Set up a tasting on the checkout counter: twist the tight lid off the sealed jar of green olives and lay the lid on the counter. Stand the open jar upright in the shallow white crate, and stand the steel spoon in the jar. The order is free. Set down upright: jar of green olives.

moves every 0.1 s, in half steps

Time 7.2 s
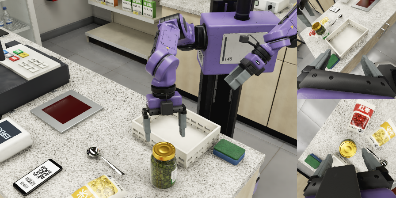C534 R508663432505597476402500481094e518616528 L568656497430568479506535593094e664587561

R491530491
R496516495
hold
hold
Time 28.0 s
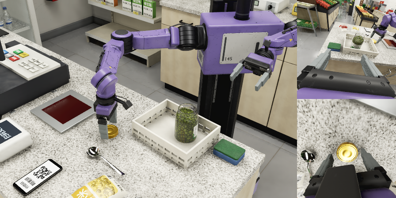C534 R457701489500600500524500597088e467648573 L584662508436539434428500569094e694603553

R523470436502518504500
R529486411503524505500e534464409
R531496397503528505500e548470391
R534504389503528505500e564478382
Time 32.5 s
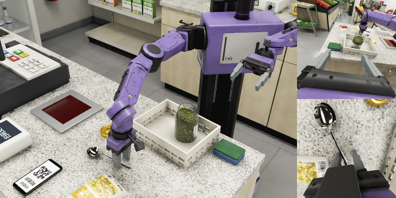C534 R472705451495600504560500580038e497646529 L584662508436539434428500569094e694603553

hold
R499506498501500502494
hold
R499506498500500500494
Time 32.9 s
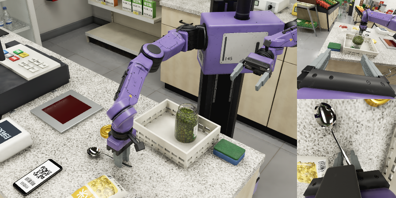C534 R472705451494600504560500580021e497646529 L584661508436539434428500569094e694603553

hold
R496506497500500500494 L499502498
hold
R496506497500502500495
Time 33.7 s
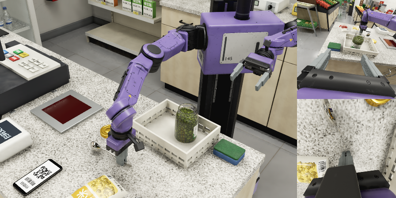C534 R472705451495600504560500580002e497646529 L584662508436539434428500569094e694603553

hold
R499504498
R499498498
R499486498
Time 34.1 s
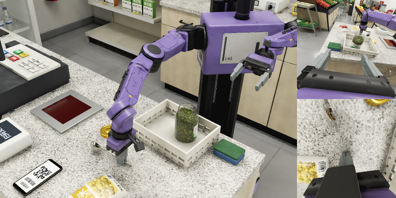C534 R471705450494600504560500580002e497646529 L584662508436539434428500569094e694603553

R500464500500500500504
R503444501
R502440504
R502448504
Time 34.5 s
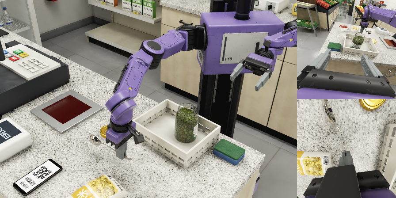C534 R472697451494600504560500580002e497642529 L584662508436539434428500569094e694603553

R501470502
hold
R500498500
R500498500
hold
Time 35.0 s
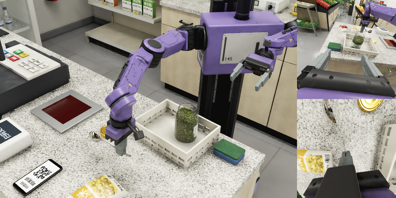C534 R472694451494600504560500580002e497640529 L584662508436539434428499569094e694603553

hold
R507492501496500497500
R519482502495500494500
R537466507489500485500
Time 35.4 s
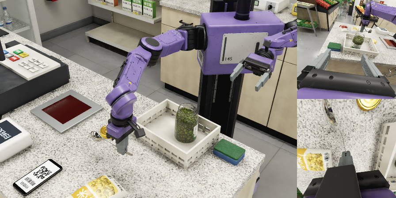C534 R473693451496600503560500580002e496639531 L584662508436539434428499569094e694603553

R555448514485500478500
R571432520480500472500
R581418522476498467500
R584412524474498464500
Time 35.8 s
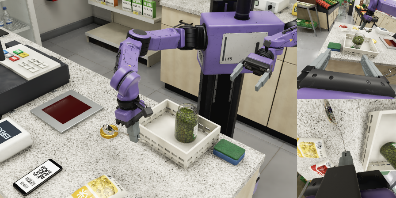C534 R486680454513599489560501580002e485635541 L584662508436539434428499569094e694603553

R584410524473500462500
R582412523473500462500
R579414522473500462500
R576414526473498462500
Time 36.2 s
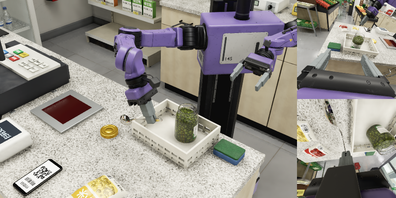C534 R500665458535590473560501580002e477636553 L584662508436539434428499569094e694603553

R574414529473498462500
R571416533473498462500
R569420534473500462500
R570420536473500462500
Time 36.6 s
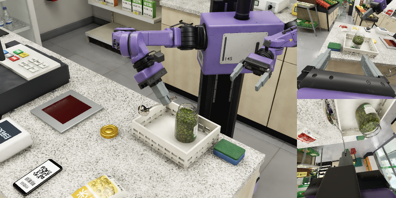C534 R513651464553574460560500580002e471639562 L584662508436539434428499569094e694603553

R569422538473498462500
R566428537471498463500
R560440538471498463500
R553452537473500462500
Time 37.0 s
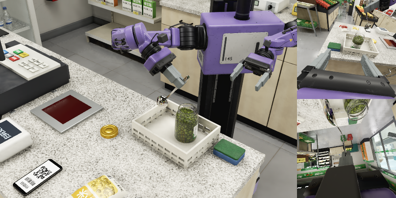C534 R524639471568553449559501580002e468644571 L584662508436539434428499569094e694603553

R547464538473500462500
R544476537473498462500
R540484538472498464500
R537492536475500465500
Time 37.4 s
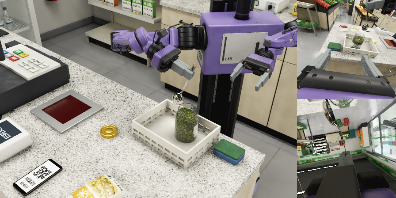C534 R532635477577527443559501581002e466650581 L584662508436539434428499569094e694603553

R531496532479500470500
R525498524485500478500
R516498515489498485500
R509500509
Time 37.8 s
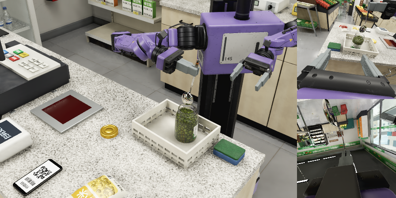C534 R536634481580511441559500581002e465655588 L584662508436539434428500569094e694603553

hold
R501500502
hold
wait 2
R500508500
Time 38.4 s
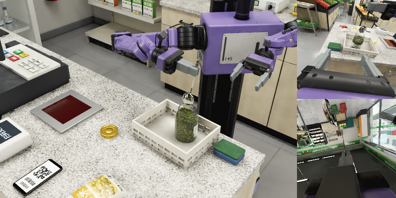C534 R536634482580511441559500581002e465655589 L584662508436539434428500569094e694603553

R500520500
R500540500
R502556499
R500568500
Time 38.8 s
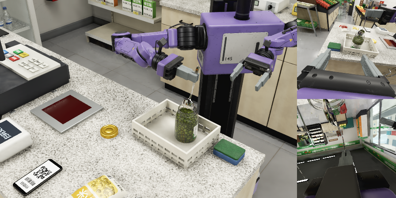C534 R536640481580511441559500581002e465656590 L584662508436539434428500569094e694603553

R500572500
R496576500e501506515
R491580500
R488578497
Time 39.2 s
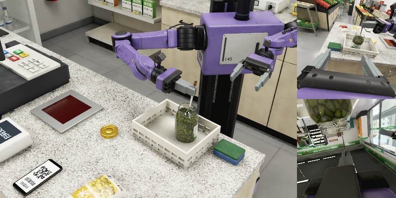C534 R535656481580511441559500581002e466658593 L584662508436539434428500569094e694603553

R486572498
R490560498
R494548501e503516505
R498534501e504520503
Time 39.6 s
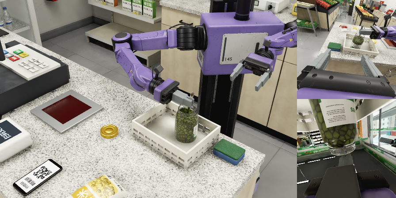C534 R533666481580511441559500581002e466660594 L584662508436539434428500569094e694603553

R500522500
hold
R500504500500500500517
hold
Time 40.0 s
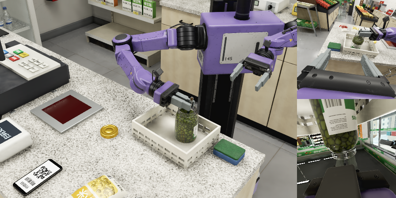C534 R533668481580510441559500581019e466662594 L584662508436539434428499569094e694603553

hold
hold
hold
hold
R497494504
